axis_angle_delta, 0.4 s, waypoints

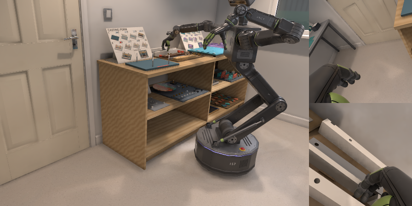R 554 -578 872, 0 0 -100, 76 -65 0, 29, tips 15 25 124, 23 69 125, 6 69 126, -10 40 66, -21 39 60. L 283 431 1057, 0 0 -100, -100 0 0, 96, tips 15 12 123, 21 -106 124, 4 -106 125, -13 -107 122, -28 -104 102. Base. Camera 570 1826 1254, 3 -93 -37, -100 -5 3

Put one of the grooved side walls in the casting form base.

right position: -0.3 0.3 -0.3; gripper: 2.9; thumb: 0.0 0.0 0.0; index: 0.0 -0.1 0.0; middle: 0.0 0.0 0.0; ring: 0.0 0.0 0.0; little: 0.0 0.0 0.0
left position: 0.0 0.0 0.0
base: 0.0 0.0 0.0
